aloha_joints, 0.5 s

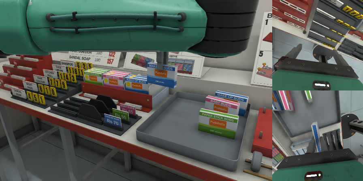R joints 77 78 -71 106 -88 99 -42, 497 -477 1031, -7 3 -100, -94 34 7, 18. L joints 76 45 -57 107 87 -115 58, 558 248 1101, 0 0 -100, 0 -100 0, 110. Torso joints 658. Base. Camera -194 -627 1226, 87 32 -38, 33 -94 -5
[1.325, 0.791, -0.991, 1.862, 1.511, -2.004, 1.007, 1.00, 1.337, 1.357, -1.241, 1.854, -1.532, 1.723, -0.730, 0.16, 0.658, 0.000, 0.000, 0.000]

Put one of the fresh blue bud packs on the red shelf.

[1.325, 0.792, -0.990, 1.865, 1.513, -2.004, 1.009, 1.00, 1.384, 0.994, -1.244, 1.536, -1.562, 1.833, -0.763, 0.13, 0.658, 0.000, 0.000, 0.000]
